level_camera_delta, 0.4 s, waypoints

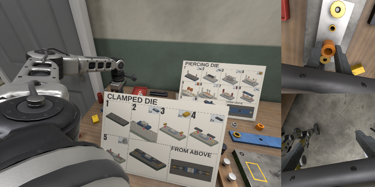R 494 152 -286, 0 100 0, 62 0 -79, 110. L -117 436 567, 0 100 -1, -25 -1 -97, 26. Base. Head 52 36. Camera 520, 0 58 81, 100 0 0

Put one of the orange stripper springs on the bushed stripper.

R500500500 L502504499501500500475 B500500500 E495499
